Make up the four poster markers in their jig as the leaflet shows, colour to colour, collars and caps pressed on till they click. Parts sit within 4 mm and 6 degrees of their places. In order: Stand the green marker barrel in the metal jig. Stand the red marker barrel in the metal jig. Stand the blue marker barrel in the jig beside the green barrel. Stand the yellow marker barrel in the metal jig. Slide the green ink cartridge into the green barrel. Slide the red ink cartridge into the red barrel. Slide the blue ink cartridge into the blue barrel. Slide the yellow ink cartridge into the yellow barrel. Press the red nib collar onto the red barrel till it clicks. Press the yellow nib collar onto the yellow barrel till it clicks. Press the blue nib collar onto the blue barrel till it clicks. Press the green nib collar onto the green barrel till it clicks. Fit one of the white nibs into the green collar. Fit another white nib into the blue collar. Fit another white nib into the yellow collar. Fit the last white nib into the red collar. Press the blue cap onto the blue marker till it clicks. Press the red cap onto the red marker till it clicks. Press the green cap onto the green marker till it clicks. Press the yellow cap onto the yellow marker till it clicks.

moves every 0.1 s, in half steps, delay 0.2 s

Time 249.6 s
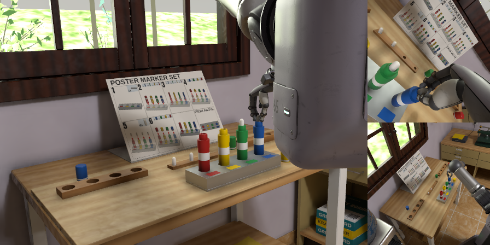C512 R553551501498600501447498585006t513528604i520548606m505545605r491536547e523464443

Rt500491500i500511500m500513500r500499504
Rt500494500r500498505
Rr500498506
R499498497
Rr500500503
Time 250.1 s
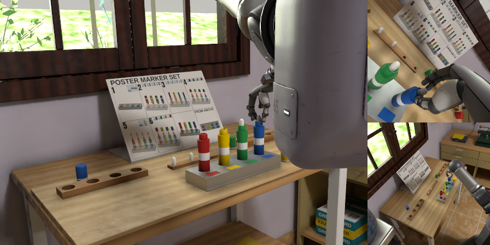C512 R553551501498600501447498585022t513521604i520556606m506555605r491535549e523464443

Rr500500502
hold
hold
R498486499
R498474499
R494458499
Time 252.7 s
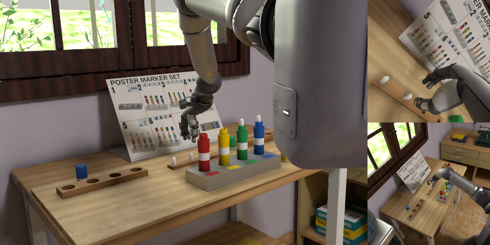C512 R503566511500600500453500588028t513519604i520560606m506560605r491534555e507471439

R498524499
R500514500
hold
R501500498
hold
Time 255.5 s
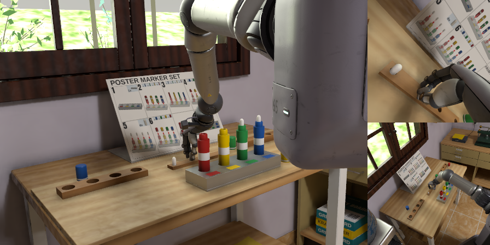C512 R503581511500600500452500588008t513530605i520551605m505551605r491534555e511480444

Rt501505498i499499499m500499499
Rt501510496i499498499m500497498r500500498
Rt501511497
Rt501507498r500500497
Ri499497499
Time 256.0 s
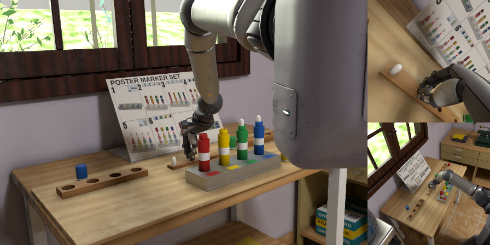C512 R503581511500600500452500588005t513532604i520549605m505550605r491534555e511480444

R499496497r500500498
R499490497r500500498
R499480497t500507498r500500498
R501468498r500500498
R501458498r500501498
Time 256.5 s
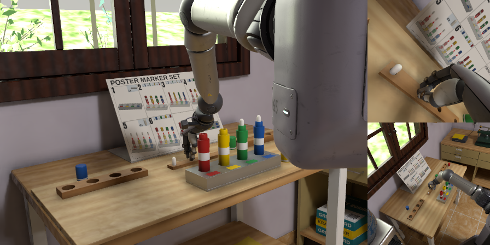C512 R503580511500600500453500588005t513532604i520549605m505550605r491534551e511480444

R501446498m500496499
R502434496
R500420496
R501408494500498500500m500496498r500501499
R504402488500496500500
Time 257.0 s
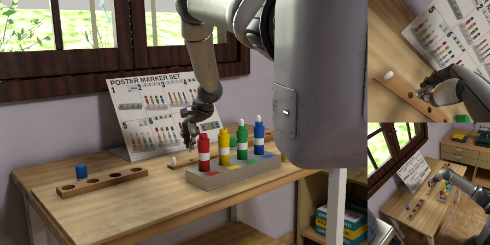C512 R503571511499600500452500588004t513532604i520549605m505550605r491535549e508474441

R508400480500492500500i499496499m500495498r500501499
R520406465500492500500t500509497i499496498r500501499
R531416449500492500500
R544438433500490500500
R552460423500490500500m499495498
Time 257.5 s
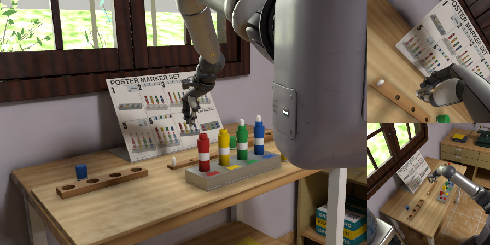C512 R505551508499600500449499586004t513532605i520549605m506550605r491536548e505461433

R554478422498492499500
R553488429498492499500
R548494435498492499500
R543496439500494500500e502486488
R538496445500496500500
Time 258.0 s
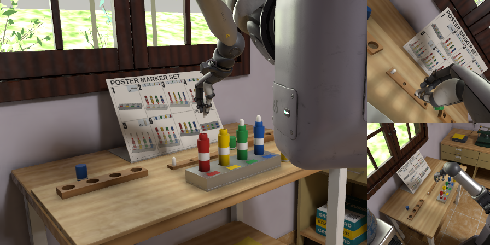C512 R515542493499600500444499583004t513533604i520549605m505550605r491536547e506450425

R533498454
R526502464500498500500
R519510472
R512516481
R506518489498500499500
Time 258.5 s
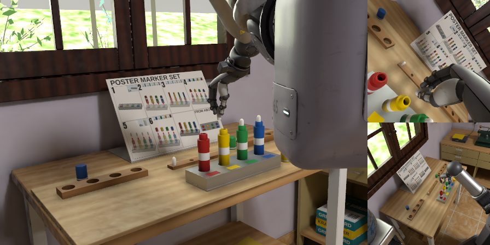C512 R524541482499600500441499581004t513533604i520549605m505550605r491536547e507447423

hold
R499504497
hold
hold
R500500496503500499500
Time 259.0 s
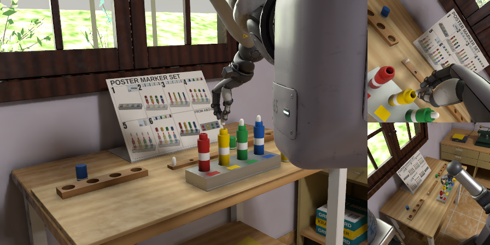C512 R525544480499600500441500581004t513533604i520549605m505550605r491536547e507448424

R501502494506500501500
R500504491509500500500
R502506492
R501506494
R502506496
R500506496
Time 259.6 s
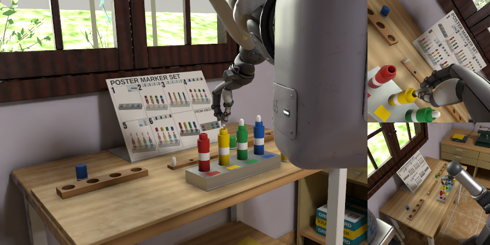C512 R525545479499600503441497581004t513533604i520549605m505550605r491536547e507448424

R500506496
R500506496
R502504496
R502504496
R499504497
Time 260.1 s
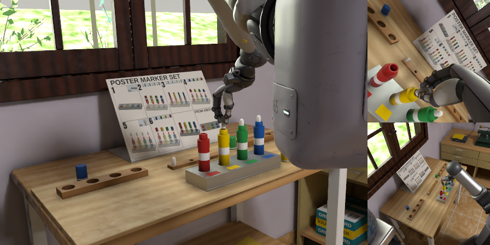C512 R526547479499600504441497581004t513533604i520549605m505550605r491536547e507449425

R499504497
R499506497
R499498497t499508497i500497499m500494497
hold
hold
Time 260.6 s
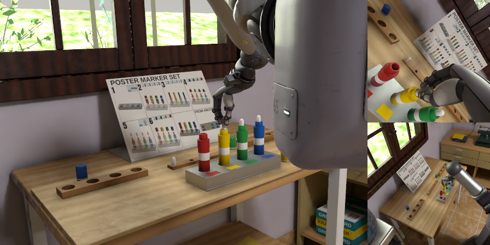C512 R526548479499600504441496581004t513533604i520549605m505550605r491536547e508449426

hold
hold
hold
R500498500
R499496502
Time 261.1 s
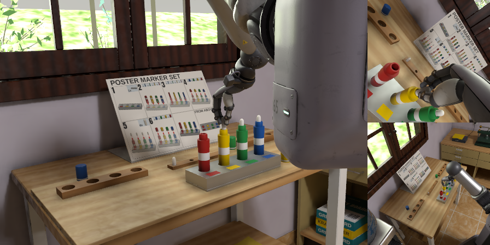C512 R526548479499600504441497581004t513533604i520549605m505549605r491536547e507449426

hold
R499498502
R498500499
R498504499
R498504499
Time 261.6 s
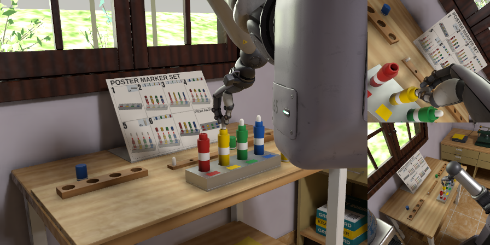C512 R526547479499600504441497581004t513533604i520549605m505549605r491536547e507449426

R498504499
R499504497
R501504498
R501504498
R501504498
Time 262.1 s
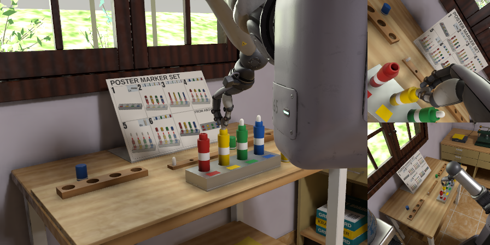C512 R525548479499600504441497581004t513533604i520549605m505549605r491536547e507450426

R499504497
hold
R499502497
R499504497
hold
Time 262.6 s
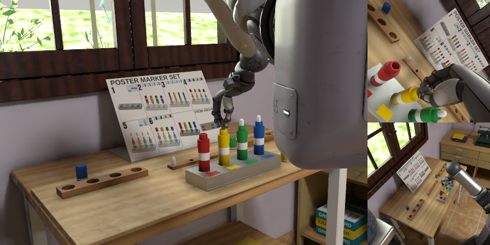C512 R525550479499600504441497581004t513533604i520549605m505549605r491536547e508450427

R501504498
R501504498
R500506500
R498506499
R499498497
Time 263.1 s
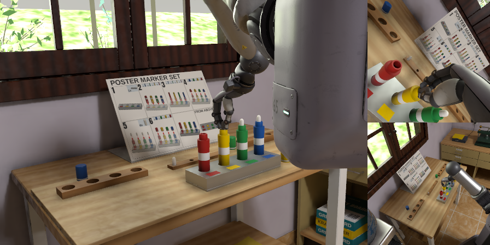C512 R526551479499600504441497581004t513533604i520549605m505549605r491536547e508451428

hold
hold
hold
hold
hold
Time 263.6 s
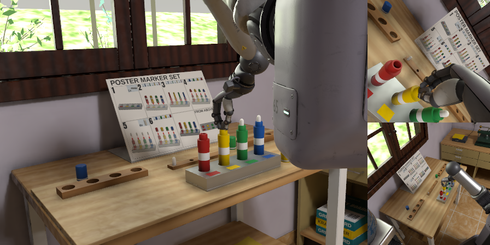C512 R525551479499600504441497581004t513532604i520548604m505549605r491536547e508451428

hold
Rt500504499i500499500m500497499
Rt500499500i500501500m500501500
Rt500498500i500502500m500502500
R498500499t500497500i500503500m500503500
Rt500496500i500504500m500504500
Rt500490500i500509500m500509500r500499502
R501498498t500490500m500511500r500499504
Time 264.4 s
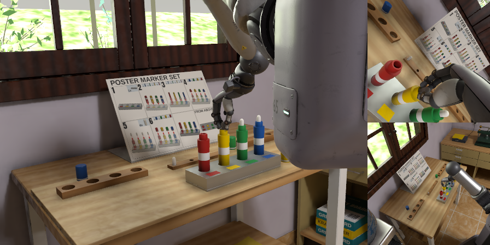C512 R525551479499600504441497581008t513530604i520550605m505551605r491536547e508451428

Ri500506501r500499504
Rm500501501r500499505
Rr500499504
Ri499500500r500499504
hold
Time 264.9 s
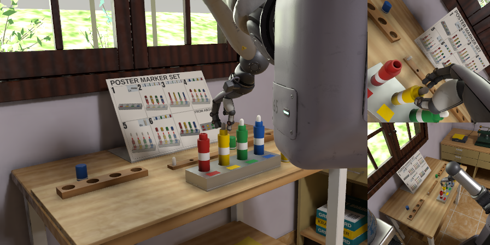C512 R525551480499600504441497581028t512520605i521559605m505562605r491535551e508451428

hold
R498486499
R498472499
R495456502
R487448507
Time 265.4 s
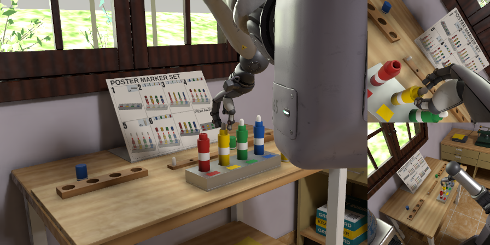C512 R525550480499600504441497581028t512519604i520559605m505560606r491534555e508451427

R466462523500502500500
R441482539
R425498549497504501500
R419504552497504501500
R415506550497504501500
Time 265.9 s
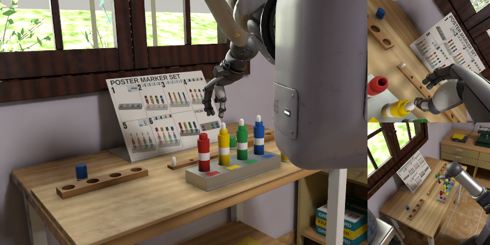C512 R519543484499600503442497581028t512519604i520559605m505560606r491534555e506447422

R416508549498504499500
R416514549500504500500
R418524545500504500500
R429546540499504502500
R444566534499504502500
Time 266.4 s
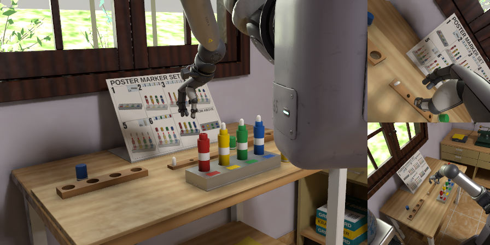C512 R500545495500600501444499583028t512519604i520559605m505560606r491534555e502451423

R467582521499504502500
R484586510
R496582503500502500500
R500572500
R500560500
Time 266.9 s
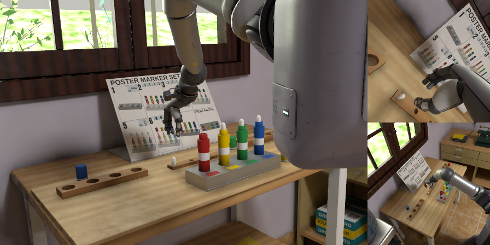C512 R491561501499600500446500584028t512519604i520559605m505560606r491534555e500462431

R500550500
R498538499
R497526496
R497514496
R499504497
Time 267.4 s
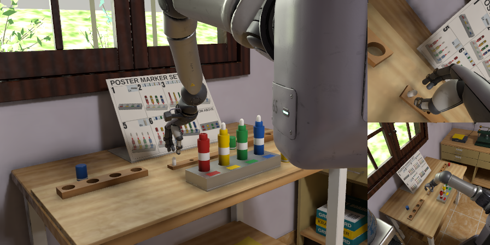C512 R491573501499600500447500585028t512519604i520559605m505560606r491534555e500472435

hold
R501498498
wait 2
R499506497t500503500i500498500m500498499
R499514497t501508498i500496499m500495498r500500498
R499520497t500502500i500498500m500498500r500499500
R499524497t500499500
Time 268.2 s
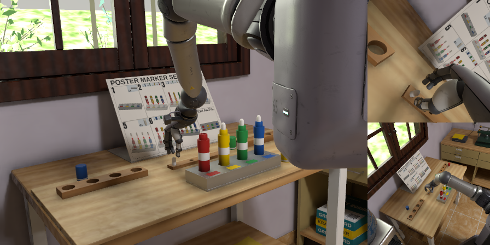C512 R490575501499600500447500584027t512520604i520559605m505560606r491534555e500474436

R498520499r500500501
R498516499
R498508499
hold
hold
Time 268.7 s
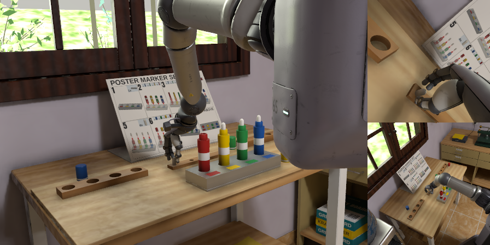C512 R490579501499600500446500584024t513521604i520557605m505558606r491534555e500478437

hold
Rt500504500i500496500m501495500
Rt500505500i500495500
Ri500495500m500494500
Rt500504500i500494500m500494500
Rt500503500i500495500m500494500
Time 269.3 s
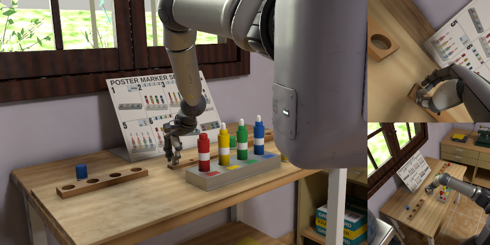C512 R490580501499600500447500585018t513523604i520554606m506554606r491534555e500478437

Rt500503500i500494499m500494499
Rt500504500i500494499m500494499
Rt500499500i500495500m500494500
Rt500502499i499500500m500499499
Rt501507498i499499499m499498498r500500499
